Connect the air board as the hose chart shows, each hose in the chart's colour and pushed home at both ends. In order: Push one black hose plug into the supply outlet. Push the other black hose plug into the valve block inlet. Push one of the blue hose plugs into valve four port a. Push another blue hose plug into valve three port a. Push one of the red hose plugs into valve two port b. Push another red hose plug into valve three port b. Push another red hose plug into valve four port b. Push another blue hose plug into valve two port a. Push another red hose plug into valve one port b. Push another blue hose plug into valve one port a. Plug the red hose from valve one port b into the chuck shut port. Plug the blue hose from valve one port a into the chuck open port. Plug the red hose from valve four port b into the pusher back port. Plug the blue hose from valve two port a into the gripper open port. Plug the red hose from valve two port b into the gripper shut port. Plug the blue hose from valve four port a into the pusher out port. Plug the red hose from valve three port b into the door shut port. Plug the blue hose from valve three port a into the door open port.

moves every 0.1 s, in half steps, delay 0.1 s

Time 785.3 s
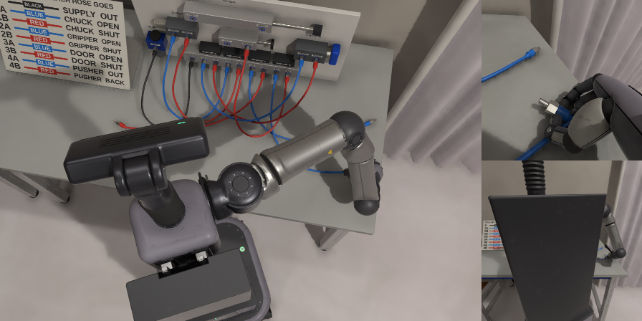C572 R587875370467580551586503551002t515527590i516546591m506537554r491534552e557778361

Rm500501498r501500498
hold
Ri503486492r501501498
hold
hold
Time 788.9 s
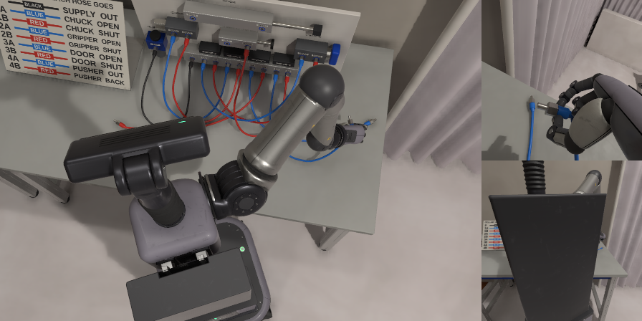C572 R573839392511586551598500479002t512528590i516546592m506538552r492536546e530730370

R438442545493522496500i503485490
R432448541494516494500
R425450539494512494500t503513494i502487491
R424452538494510494500t502509496i501491494
R425452539494508494500t502507497i501492495
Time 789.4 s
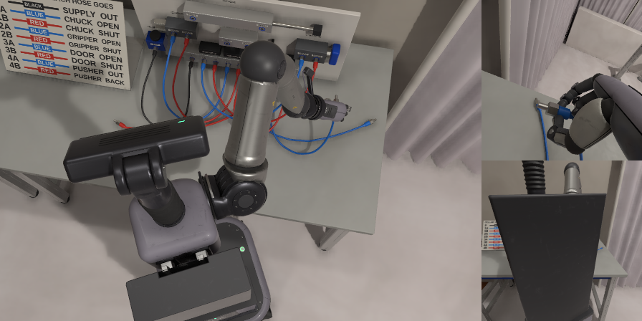C572 R560827401521588544593495465001t512528590i516546592m506538552r492536546e498724376

R427454540495508492500t502506498i500493496e386498481
R428458539497508493500
R424466534495506492500
R421476527494502490500
R415486526494496487500
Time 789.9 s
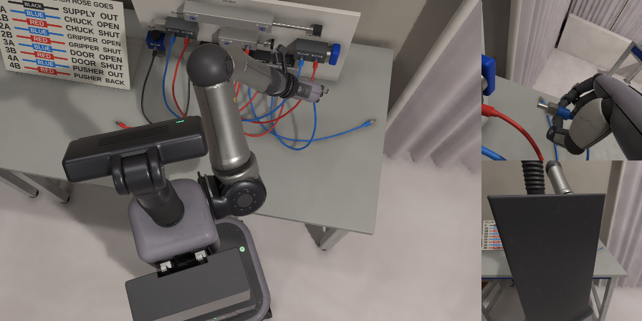C572 R544819410528588539591488460002t512527590i516546592m506538552r492536546e482722371

R410490523495492485500
R407492524497492486500e451510489
R408494522497490486500
R410494523497492486500e470510496
R411494521495490485500e483510501
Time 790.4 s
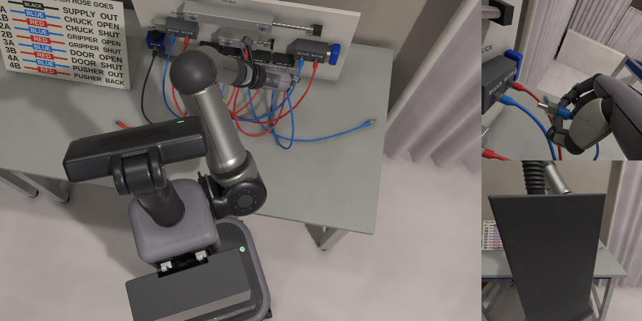C572 R523817416536585538591476467002t512527590i516546592m506538552r492536546e472723369

R410492523496492484500e498508508
R410494523496490484500t501509496i501491495
R411504524495490485500t501508496i501492495e487524518
R412516522491490488500t501507497i502493496e489534526
R415528522490490489500
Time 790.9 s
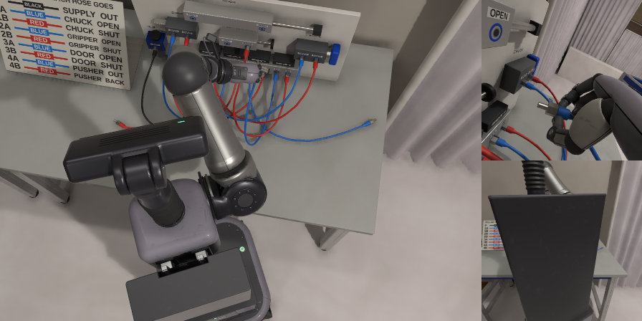C572 R503817421543582537590464475002t511527590i516546592m506538552r492536546e470727371

R416536520487490490500e484550535
R416540520487490490500e483556536
R420540520489492491500
R438534521
R455526520
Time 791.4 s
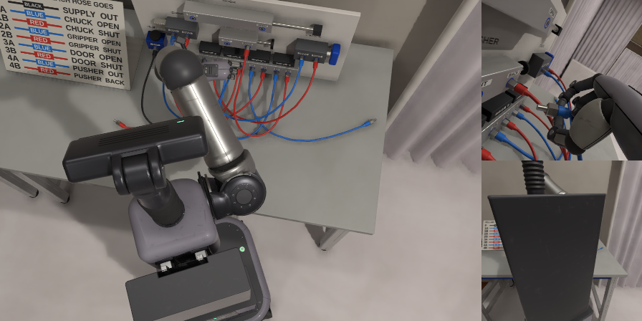C572 R487824425547582532588456483002t511527590i518546592m506538552r492536546e466739378

R476514513
R490506506
hold
hold
hold
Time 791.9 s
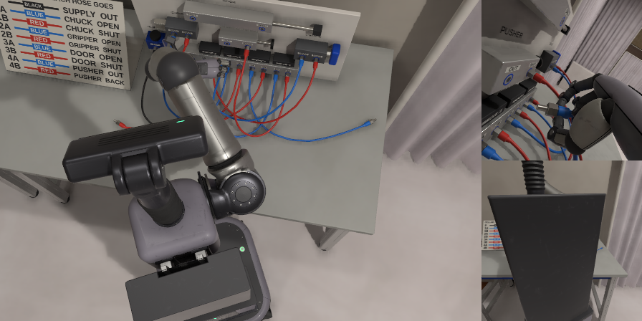C572 R483827428547582533588456484002t511527590i518546592m506538552r492536546e464742379

hold
hold
R502498497
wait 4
R502500504501504498500
R504500509502508497500
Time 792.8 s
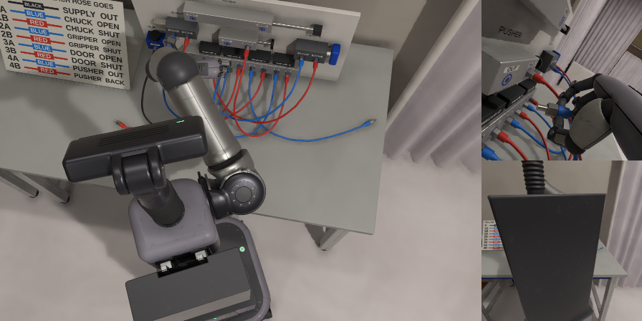C572 R483827428547582533588456484002t511527590i518546592m506538552r492536546e465742380

R508500519506512494500
R508500526509516493500
R510500529511518493500
R511500528511518493500t503507497i499494496
R510500522509516493500
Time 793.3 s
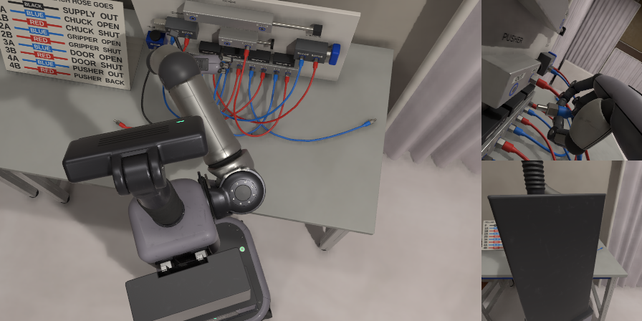C572 R486827433555578531583453471002t511527590i517546592m506538552r492536546e465749383

R509498517508512495500
hold
hold
hold
hold
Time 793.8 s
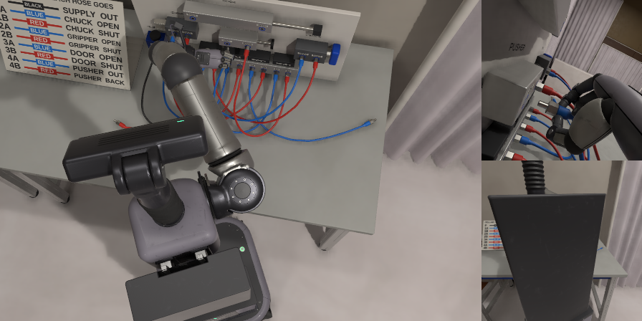C572 R487827436558576531581453465002t512527590i516546592m506538552r492536546e465752384

R497500510497498501500
R496502519495496501500
R497502517
hold
R499498502498498499500
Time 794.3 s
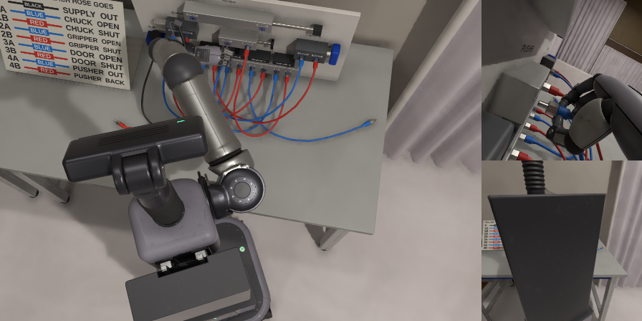C572 R487828438557577529581452467002t512527590i516546592m506538552r492536546e466754385

Rt500507497i501493496
R499498497
hold
hold
hold
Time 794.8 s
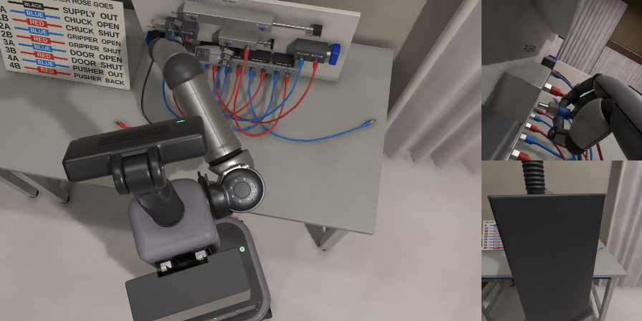C572 R487828438557577529581452468002t511527590i515546592m506538552r492536546e465754385

hold
R500496500
R502496501
R502496504
hold
R499498502
hold
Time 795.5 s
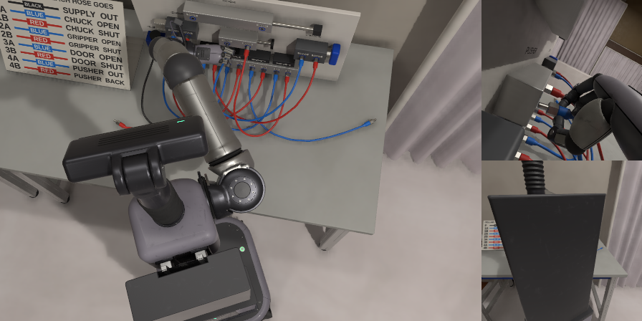C572 R487828439557577529581452468002t511527590i515546592m506538552r492536546e466754385

R500498500
R502498501
hold
R499496502
hold
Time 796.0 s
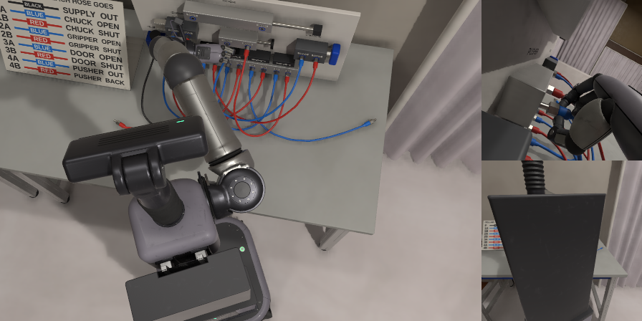C572 R487827440557577529581452468002t511527590i515546592m506538552r492536546e466755385

hold
hold
hold
R499500502
R499500502502500501500
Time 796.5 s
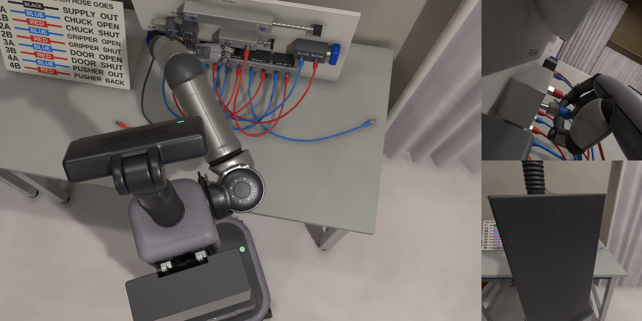C572 R487827440557577529581452468002t511527590i515546592m506538552r492536546e466755385

R498500503
Rt502508497i502491495
R500500504t502510496i502489493
R501500503498500499500t503511495i503488492
Rt503512495i502487492
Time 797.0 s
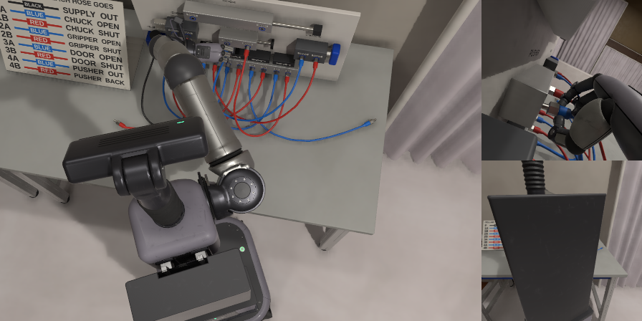C572 R487827440557577530582452468001t511528589i517546592m506538552r492536546e466755386

Rt503513494i502486491
Rt503514493i503485490
Rt504514493
hold
hold
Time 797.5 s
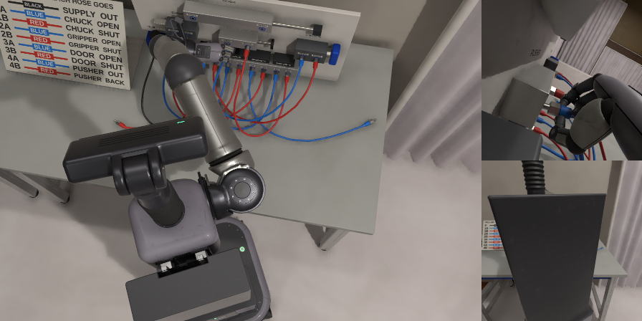C572 R487828441557577529581452468000t510529589i516546592m506538552r492536546e466755386

R496500502500498500500
R496502502500494500500
R495504504500490500500
R497502505500486500500
R497502505500484500500
R497500505500482500500
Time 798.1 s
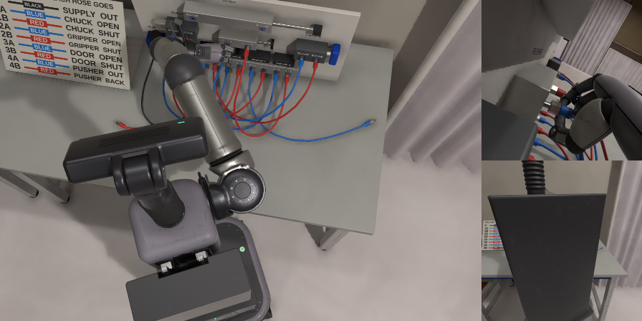C572 R487828441555577533583452473000t511530589i516546592m506538552r492536546e466754385

R497500505500482500500
R497498505500482500500
R496498507500486500500
R496498507500490500500
hold
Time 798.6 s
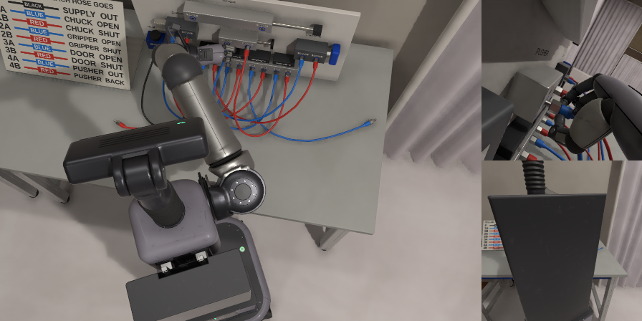C572 R487828441551577539586452482000t511530589i516546592m506538552r492536546e465751384

hold
hold
R498498503i503484489
R499500497t502510496i502487492
Rt501503499i501495498
Rt500499500i500501500
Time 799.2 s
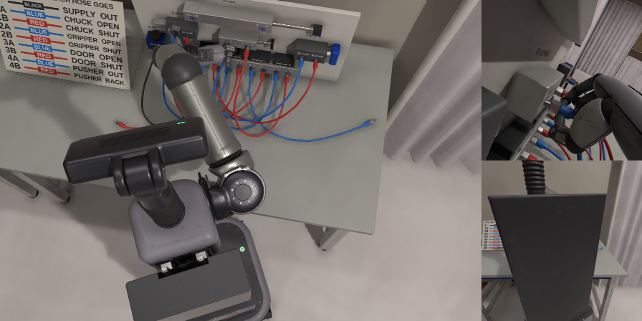C572 R487828441551577540586452483000t511529589i516546592m506538552r492536546e465751384

Rt500498499i500502500
Rt500497500i500503500
Rt500496500i500504500
Rt501492501i499510499m500499504r500499504
Rt502495501i498508499m500498506r500499505
